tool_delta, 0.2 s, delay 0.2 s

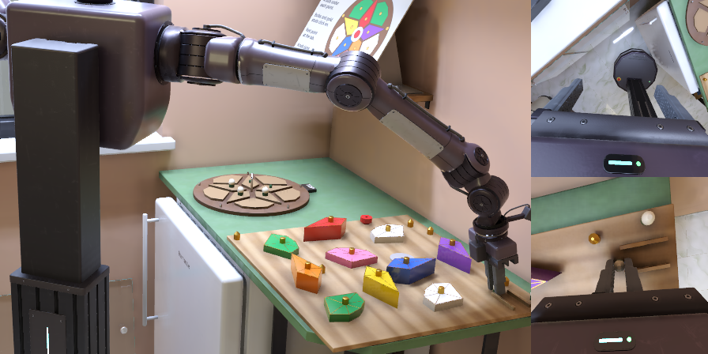R 515 727 1534, 23 97 7, 29 0 -96, 15. L -458 339 2001, 0 100 0, 96 0 -27, 110. Base. Camera 755, 2 32 95, 100 -5 0

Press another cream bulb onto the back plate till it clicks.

R503492475500500500485 L500500500500500500500 B500500500
